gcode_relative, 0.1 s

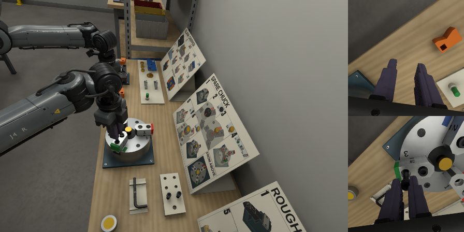R 332 -40 173, 5 -3 -100, 46 89 0, 13. L 276 278 132, 0 0 -100, 67 74 0, 30. Base. Camera 404 -433 663, 20 68 -70, 98 -13 15

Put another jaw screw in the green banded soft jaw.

T1 G91 G1 X0.2 Y0.9 Z-8.8 A0.0 B0.0 C0.0 S0.4
